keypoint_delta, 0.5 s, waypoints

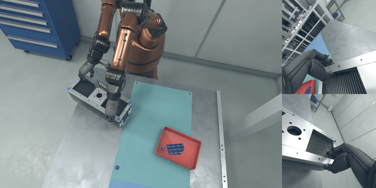R -217 774 543, 4 100 -4, -86 2 -51, 13, tips 2 26 104, 19 48 104, 4 56 107, -9 63 103. L -89 782 336, -6 100 2, 6 -2 100, 12, tips 2 -20 104, 19 -41 104, 4 -49 106, -10 -56 104. Camera 949, 7 86 51, 100 -9 0

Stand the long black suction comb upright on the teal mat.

R518474506487501492509500505t514535483i498487494m500487494r499493498 L525476506498501485501500509t514461483i497513493m500510494r500511496
